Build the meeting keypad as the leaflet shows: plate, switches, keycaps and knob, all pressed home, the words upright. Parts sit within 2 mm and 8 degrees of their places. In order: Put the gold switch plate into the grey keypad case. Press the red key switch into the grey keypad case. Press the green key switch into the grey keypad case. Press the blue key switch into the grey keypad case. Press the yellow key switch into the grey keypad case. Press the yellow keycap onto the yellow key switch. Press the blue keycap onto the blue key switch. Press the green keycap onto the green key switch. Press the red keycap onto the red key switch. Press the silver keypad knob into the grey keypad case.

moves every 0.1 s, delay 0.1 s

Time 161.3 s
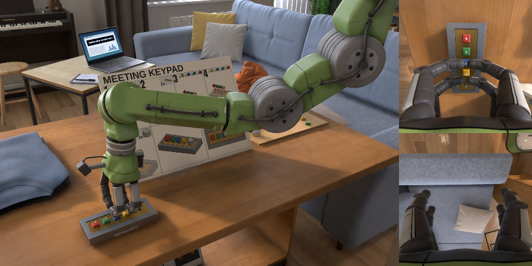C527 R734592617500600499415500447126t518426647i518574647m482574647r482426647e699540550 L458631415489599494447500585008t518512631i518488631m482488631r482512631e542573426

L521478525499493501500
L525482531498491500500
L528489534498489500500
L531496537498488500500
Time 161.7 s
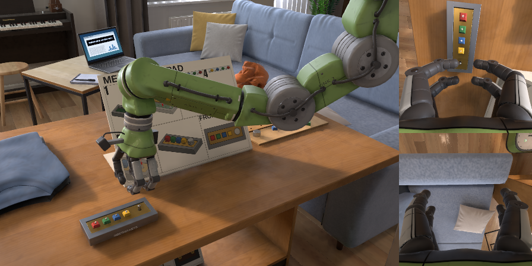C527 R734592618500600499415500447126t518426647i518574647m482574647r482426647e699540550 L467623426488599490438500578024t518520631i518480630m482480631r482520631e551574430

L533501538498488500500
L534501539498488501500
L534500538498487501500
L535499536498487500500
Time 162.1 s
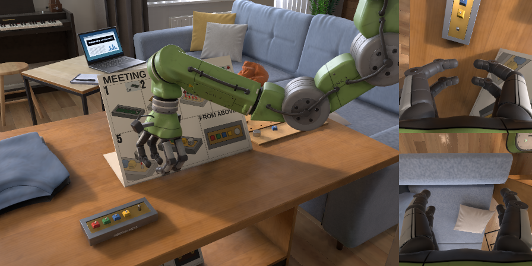C527 R734592618500600499415500447126t518426647i518574647m482574647r482426647e699540550 L480622443488598485425501566025t518521631i518480630m482480631r482520631e561576433

L535499535498488500500
L536500534498489500500
L537501533499489500500
L539501531499489500500
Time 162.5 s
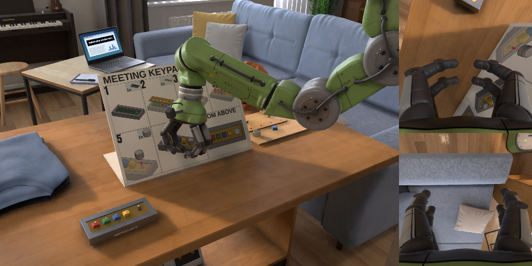C527 R734592618500600499415500447126t518426647i518574647m482574647r482426647e699540550 L495621458490597479415502553025t518521631i518480630m482480631r482520631e568577434

L541500529498489500500
L543501527498489500500
Re501499500 L543501528498488501500e508493500
Re501499500 L544501530499488500500e506487502
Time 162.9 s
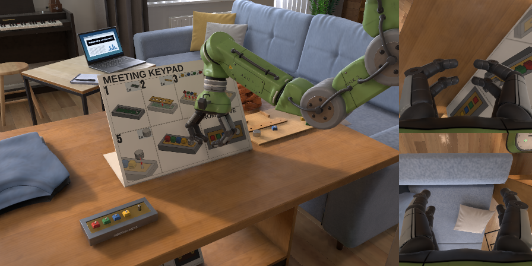C527 R734592618500600499415500447126t518426647i518574647m482574647r482426647e699540550 L512621470491596475408502538025t518521631i518480630m482480631r482520631e573575434

Re501499500 L544501531499489500500e503484505
Re501499500 L544502529498490500500e501484507
Re501499500 L543502528498490500500e500485509
Re501499500 L542501528499490500500e500486512
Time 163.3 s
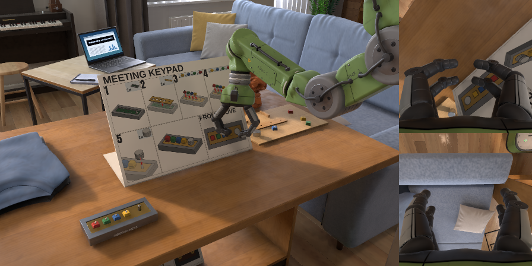C527 R734592618500600499415500447126t518426647i518574647m482574647r482426647e699540550 L531622484494595471403501524025t518521631i518480630m482480631r482520631e574569437

Re501499500 L542500528499490500500e500486515
L542500528499489500500e500487519
Re500498500 L542500529499490500500e500487522
Re500500500 L541499531500493500500e501486525
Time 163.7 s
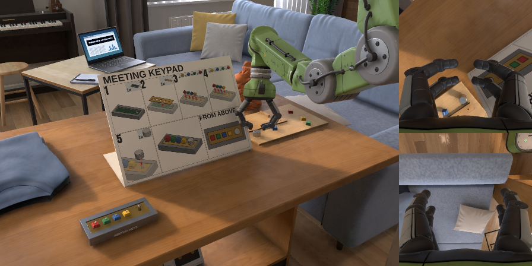C527 R734592618500600499415500447126t518426647i518574647m482574647r482426647e699540550 L548622496497595467400500509025t518521631i518480630m482480631r482520631e574563444

L541499531500495499500e503488527
L543498532500496499500e505490529
L545499533
L544500533501498499500e509497532
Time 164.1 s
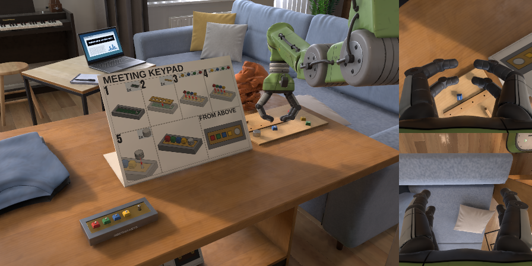C527 R734592618500600499415500447126t518426647i518574647m482574647r482426647e698540550 L566622510498594466400499502025t518521631i518480630m482480631r482520631e576559456

L541501534501497499500
L539501534
L537500534501498499500
L534501535501498500500
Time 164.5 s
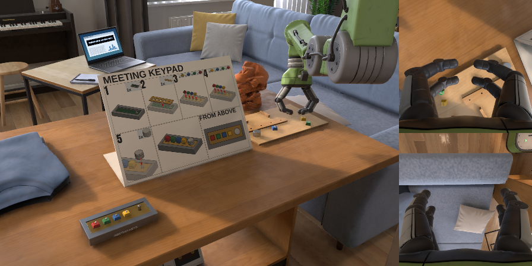C527 R734592618500600499415500447126t518426647i518574647m482574647r482426647e698540550 L583622525499594465400499500025t518521631i518480630m482480631r482520631e580559471

L531503535501497500500
L528508535
L523514533501499499500
L514522528
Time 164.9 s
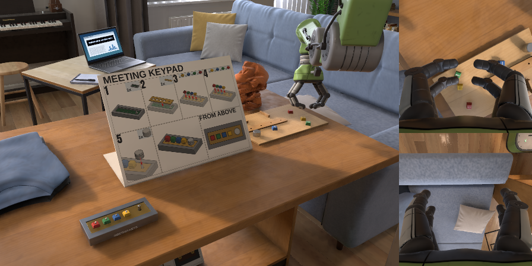C527 R734592618500600499415500447126t518426647i518574647m482574647r482426647e698540550 L595625540500593464400498497025t518521631i518480630m482480631r482520631e586556487

L505527521
L498523512
L494515506
L495507502
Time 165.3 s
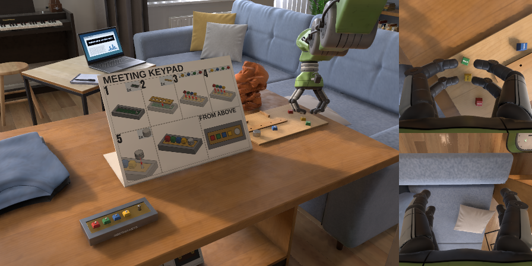C527 R734592618500600499415500447126t518426647i518574647m482574647r482426647e698541550 L597635548500593464400499497025t518521631i518480630m482480631r482520631e587554496

hold
hold
L500499498
hold
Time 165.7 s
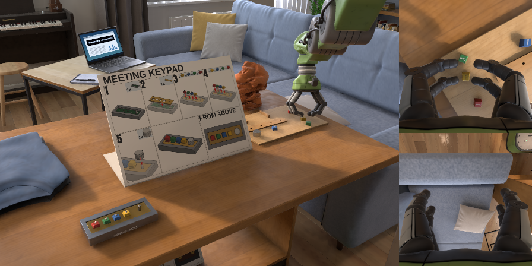C527 R734592618500600499415499447126t518426647i518574647m482574647r482426647e699540550 L596636548500594465400499496025t518521631i518480630m482480631r482520631e586554496

hold
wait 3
L499498497
L499497497
L499498497
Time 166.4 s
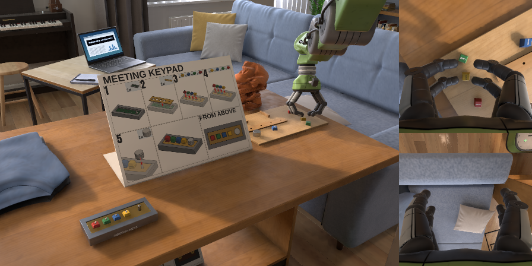C527 R734592618500600499415499447126t518426647i518574647m482574647r482426647e698540550 L596636548501594465400499496025t518521631i518480630m482480631r482520631e586554496

hold
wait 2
L500500497
L499501496
L499503496
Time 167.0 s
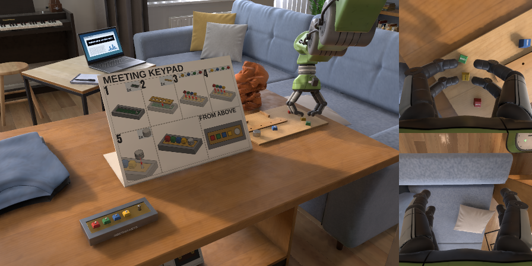C527 R734592618500600499415499447126t518426647i518574647m482574647r482426647e698540550 L596637548501594465400499496025t518521631i518480630m482480631r482520631e586555495

L498504497
L499504497
L500503497
L500501498
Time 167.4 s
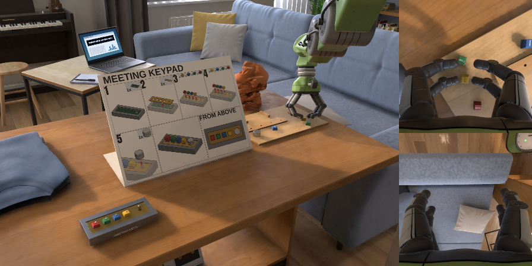C527 R734592618500600499415499447126t518426647i518574647m482574647r482426647e698540550 L596639547501594465400499496025t518521631i518480630m482480631r482520631e586555496

L500500498
hold
hold
hold
